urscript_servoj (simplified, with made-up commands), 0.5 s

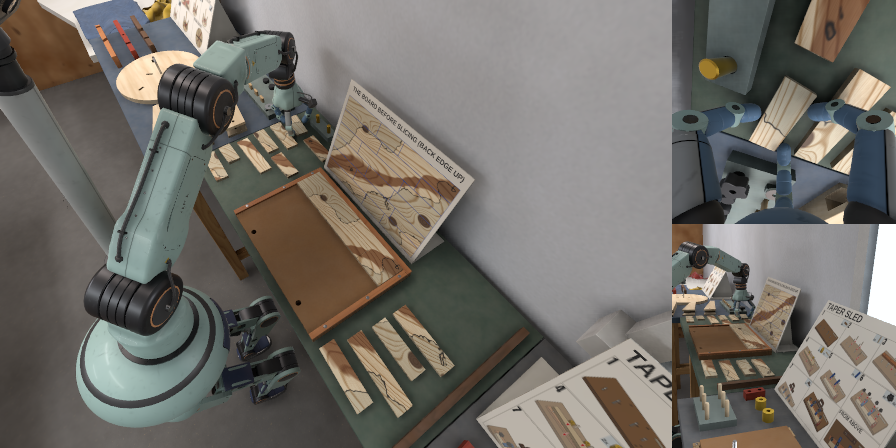R joints -46 41 60 -12 69 -132, 444 447 7, 5 -1 -100, -100 -3 -5, 57, tips 0 -37 138, 32 19 138, -32 18 138. Torso joints 139. Base. Camera 208 -352 693, 23 49 -84, 90 -44 0
servoj([-0.8056, 0.7208, 1.0483, -0.2013, 1.2049, -2.3114])
rq_move(152)
set_thumb([0.000, -0.037, 0.138])
set_index([0.032, 0.019, 0.138])
set_middle([-0.032, 0.018, 0.138])
set_torso([0.139])
set_base([0.000, 0.000, 0.0000])

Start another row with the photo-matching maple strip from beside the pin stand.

servoj([-0.8039, 0.7261, 1.0521, -0.2020, 1.1944, -2.3108])
rq_move(167)
set_thumb([0.000, -0.032, 0.137])
set_index([0.027, 0.015, 0.137])
set_middle([-0.027, 0.016, 0.136])
